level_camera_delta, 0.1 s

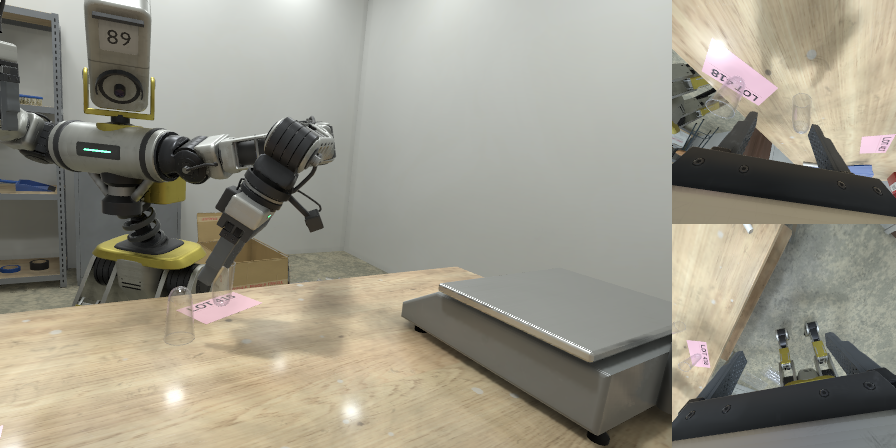R -571 18 692, 0 100 0, -97 0 24, 110. L -156 194 596, -46 89 4, -7 1 -100, 72. Camera 298, 2 19 98, 100 -9 0

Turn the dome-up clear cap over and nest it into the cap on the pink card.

R500500500 L506503483501498518497
